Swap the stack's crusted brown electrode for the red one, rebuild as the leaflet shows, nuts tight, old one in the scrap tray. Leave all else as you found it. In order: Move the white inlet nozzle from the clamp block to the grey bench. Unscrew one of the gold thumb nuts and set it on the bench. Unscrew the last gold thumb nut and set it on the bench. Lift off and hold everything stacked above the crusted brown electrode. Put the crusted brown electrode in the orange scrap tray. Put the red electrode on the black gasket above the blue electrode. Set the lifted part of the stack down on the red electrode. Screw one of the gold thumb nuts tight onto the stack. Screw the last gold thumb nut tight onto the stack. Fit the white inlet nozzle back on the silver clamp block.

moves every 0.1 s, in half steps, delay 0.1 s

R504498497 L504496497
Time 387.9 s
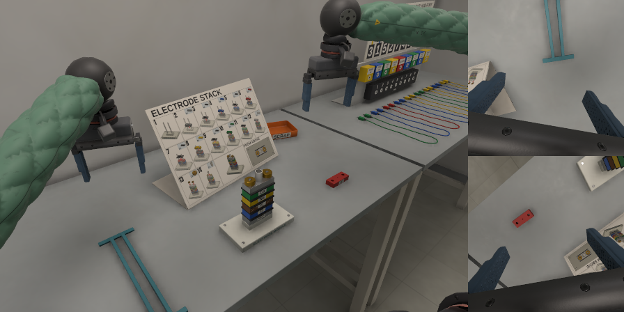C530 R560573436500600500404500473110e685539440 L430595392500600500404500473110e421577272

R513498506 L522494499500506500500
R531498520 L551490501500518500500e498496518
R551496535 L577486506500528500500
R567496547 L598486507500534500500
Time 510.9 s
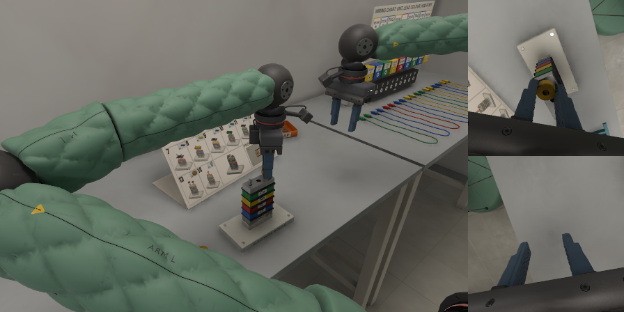C530 R573588438500600500439500579046e700528431 L518602402499600500490500401024e430550313

L504500499500606500500e494522513
L504500499500608500500
L504500499500604498500e494524513
L504500499500606500500
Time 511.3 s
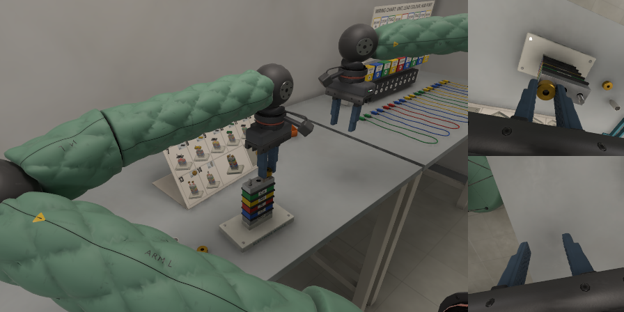C530 R573588438500600500439500579046e700528431 L518602402500600500422500437024e429554314

L504500499500608500500e496520515
L504500499500606500500
L504500499500606500500e498520514
L504500499500606500500
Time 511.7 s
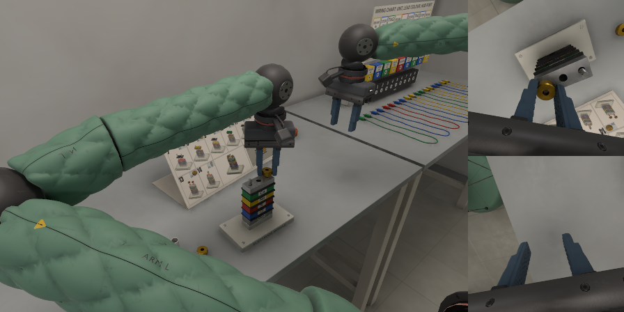C530 R573588438500600500439500579046e700528432 L518602402500600500401500511024e428558316

L504500499500606500500e498520514
L504500499500608500500
L504500499500606500500e498518512
L504498499500606500500
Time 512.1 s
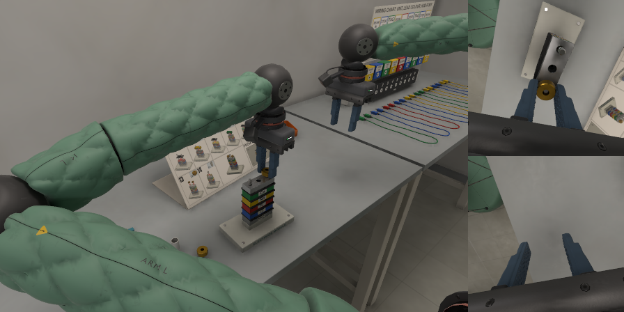C530 R573588438500600500439500579046e700528432 L518602402500600500438500578024e427562317

L504498499500606500500
L504498499500606500500e500518514
L504498499500604500500
L504498499500604500500e500518514
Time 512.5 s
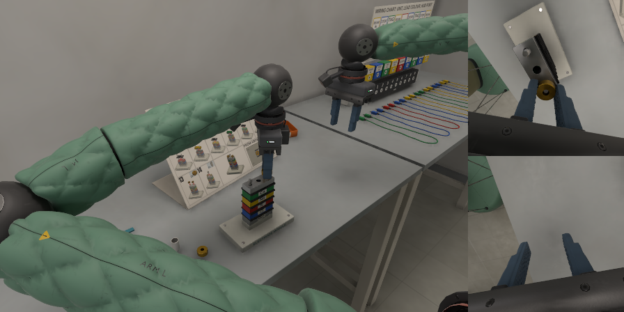C530 R573588438500600500439500579046e700528431 L518602402500600500511500599024e426565318

L504498499500606500500
L504498499500604500500e500518514
L504498499500606500500
L504498499500604500500e500516512
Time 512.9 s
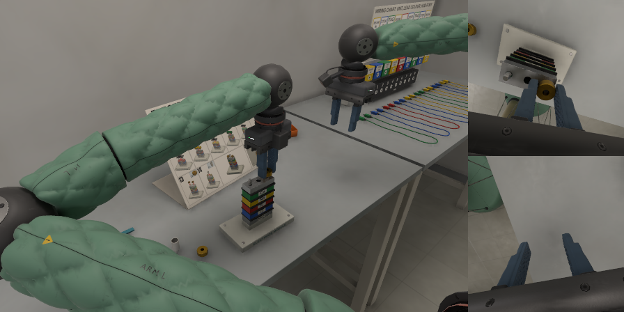C530 R573588438500600500439500579046e700528431 L518602402500600500578500563024e426568320

L504498497500606500500
L504498497500606500500e500518512
L504498497500606500500
L504498499500604500500e500516512
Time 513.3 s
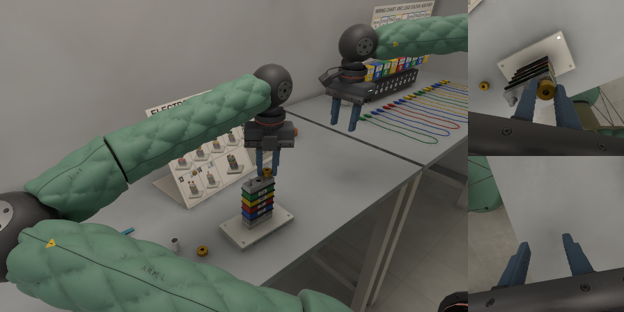C530 R573588438500600500439500579046e700528431 L518602402500600500599500488024e426571321

L504498499500598500500
L504498499500560500500
L504498497500522500500
hold
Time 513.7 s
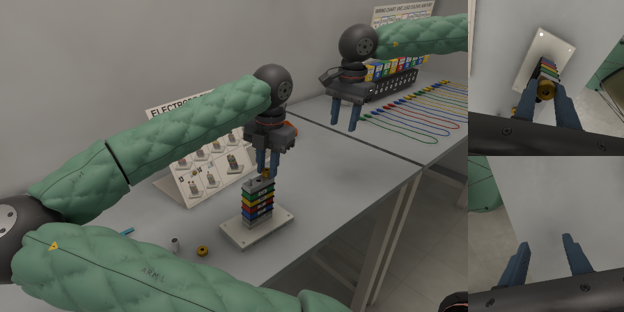C530 R573588438500600500439500579046e700528431 L518602402500600500578500437024e425574323

hold
L504498497500500500510
hold
hold
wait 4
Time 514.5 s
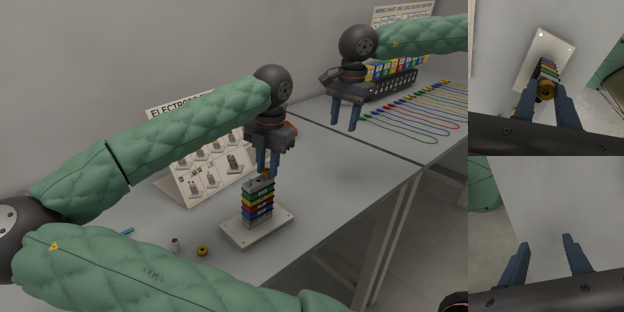C530 R573588438500600500439500579046e700528431 L518602402500600500578500437034e425574323

hold
L502496500500476500500
L502496500500432500500e502490500
L502498500500404500500
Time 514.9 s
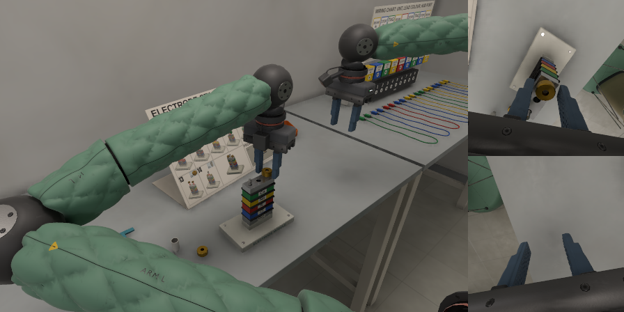C530 R573588438500600500439500579046e700528431 L518602402500600500585500448034e425574322

L504496497502392500500
L504496497500390500500e502488498
L502496498500390500500
L502496500500392502500e502486500
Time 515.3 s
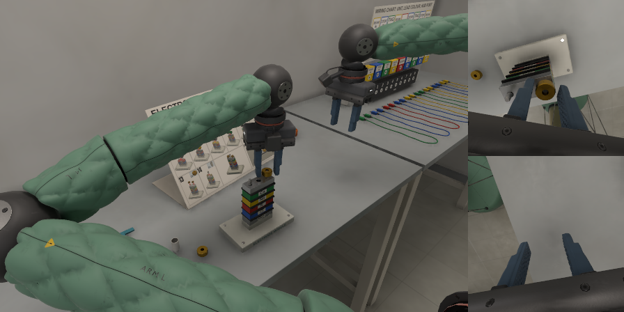C530 R573588438500600500439500579046e700528431 L518602402501600500597500526034e425571321

L502498500500392502500
L504496499500390500500e504486501
L504496497500390500500
L502496498500392500500e504486499
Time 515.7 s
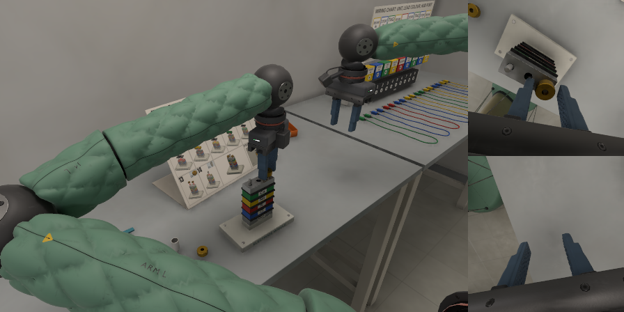C530 R573588438500600500439500579046e700528431 L518602402500600500537500593034e426567319

L502498498500392500500
L502496498500394500500e504486499
L502496500500394500500
L504496499500392500500e504484499
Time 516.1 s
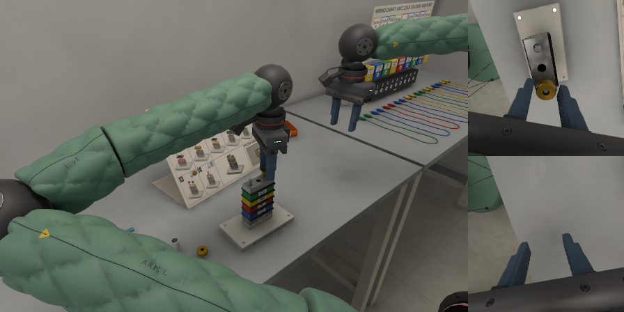C530 R573588438500600500439500579046e700528431 L518602402500600500467500594034e426564318

L504496497500392500500
L504496497500390500500e504484497
L502498498500394500500
L502496498500390500500e506486501
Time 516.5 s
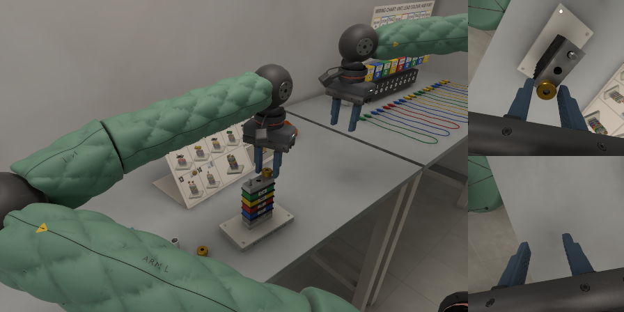C530 R573588438500600500439500579046e700528431 L518602402500600500408500540034e427560316

L502496500500392500500
L504496499500392500500e506482501
L504498497500390500500
L502496498500392500500e506482499
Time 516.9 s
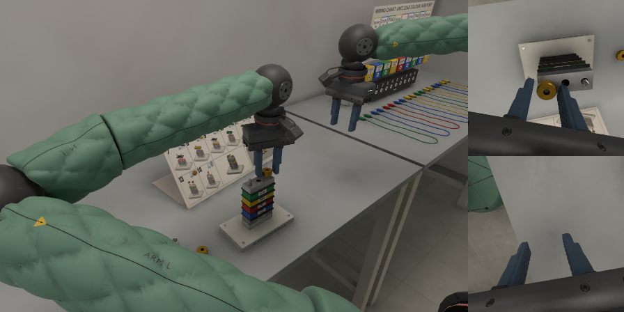C530 R573588438500600500439500579046e700528431 L518602402500600500408500461034e428556315

L502496498500390500500
L502496500500390500500e506482499
L502498500500392500500
L502496498500394500500e510480501
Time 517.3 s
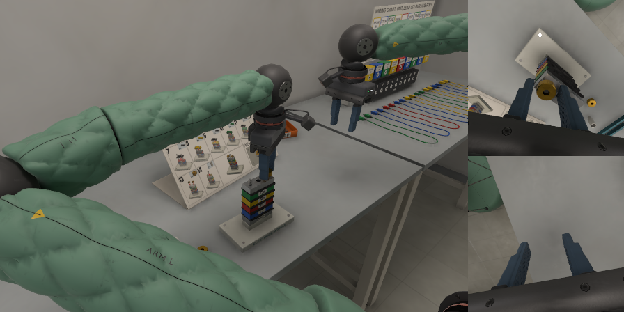C530 R573588438500600500439500579046e700528432 L518602402500600500467500406034e429552313

L504496497500392500500
L504496497500416502500
L502498498500460502500
hold
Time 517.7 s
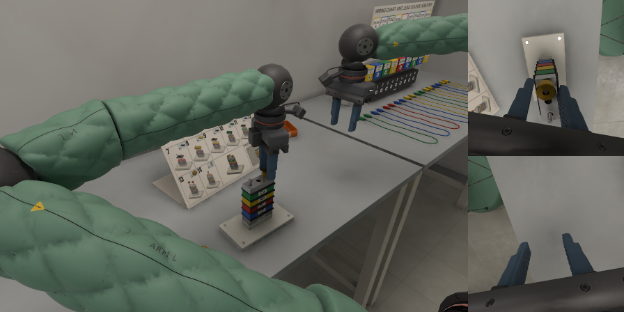C530 R573588438500600500439500579046e700528431 L518602402500600500534500406034e431548312

hold
L504496499500500500466
hold
hold
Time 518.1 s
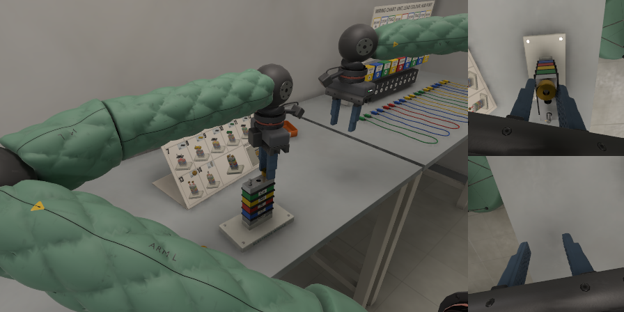C530 R573588438500600500439500579046e700528431 L518602402500600500534500406025e431548312

hold
L502496500500526500500
L502496500500568500500e497510510
L502496500500598500500
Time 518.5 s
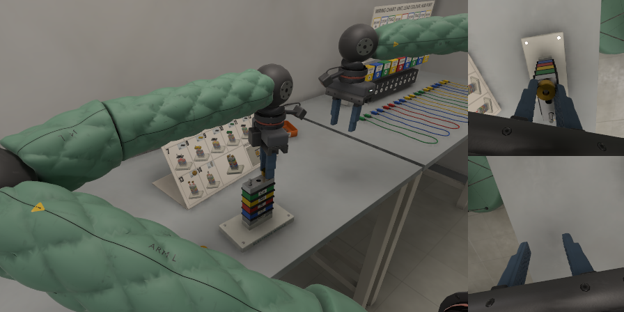C530 R573588438500600500439500579046e700528431 L518602402500600500511500401024e430549312

L502496500500608500500
L502496500500608500500e494522513
L502496500500610500500
L502496500500612500500e496520513
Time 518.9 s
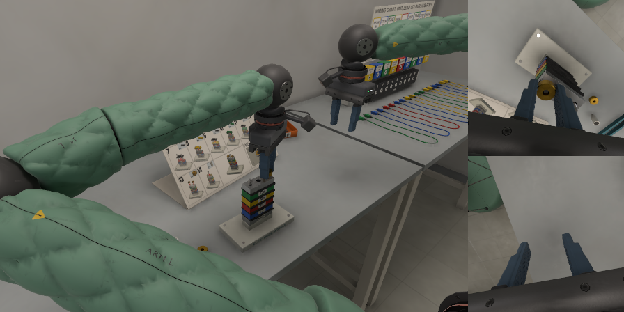C530 R573588438500600500439500579046e700528431 L518602402500600500444500417024e429553313

L502496500500610500500
L502496500500608500500e496520515
L502496500500610500500
L504496499500612500500e496520515
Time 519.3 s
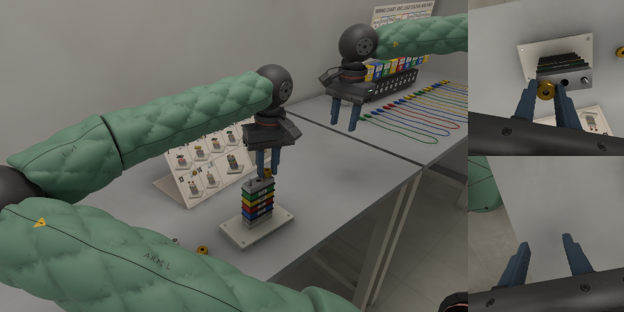C530 R573588438500600500439500579046e700528431 L518602402500600500400500495024e428558315

L504496499500610500500
L504496499500608500500e498518514
L504496499500610500500
L504496499500608500500e498520512
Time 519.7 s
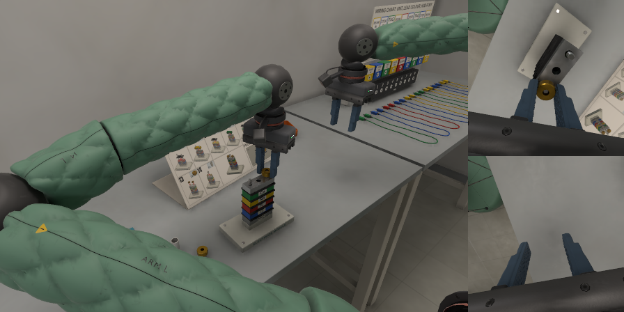C530 R573588438500600500439500579046e700528432 L518602402500600500429500570024e427562317

L504496499500608500500
L504496499500612500500e498518512
L504496499500612500500
L504496499500610500500e498518512
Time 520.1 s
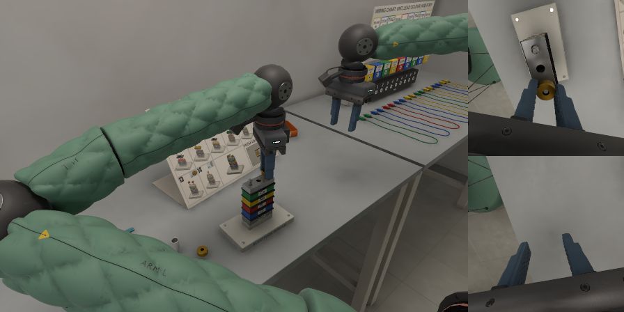C530 R573588438500600500439500579046e700528431 L518602402500600500492500600024e426564318

L504496499500610500500
L504496499500610500500e500518514
L504496499500610500500
L504496499500608500500e500518514
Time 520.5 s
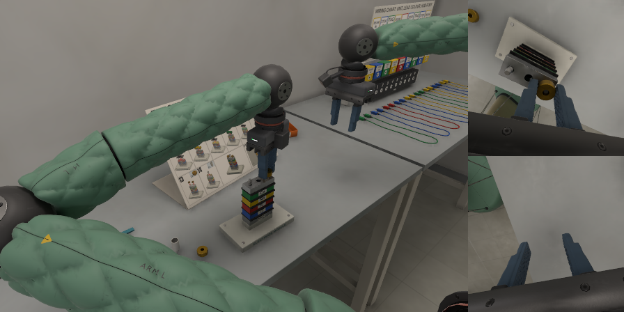C530 R573588438500600500439500579046e700528431 L518602402500600500567500574024e426568319

L504496497500612500500
L504496497500610500500e500518512
L504496497500610500500
L504496497500606500500e500518512
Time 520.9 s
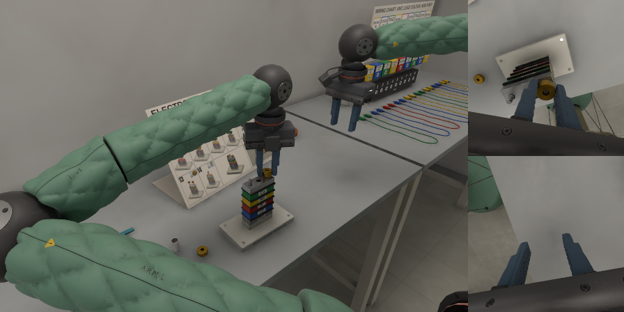C530 R573588438500600500439500579046e700528431 L518602402500600500600500500024e425571321

L504496497500608500500
L504496497500586500500
L504496499500540500500
hold
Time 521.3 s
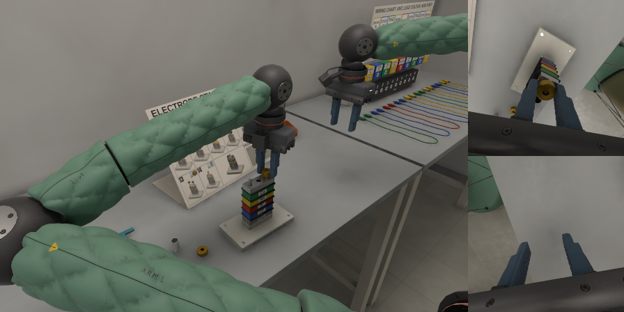C530 R573588438500600500439500579046e700528431 L518602402500600500578500438024e425575322

hold
hold
L502496498500500500510
hold
hold
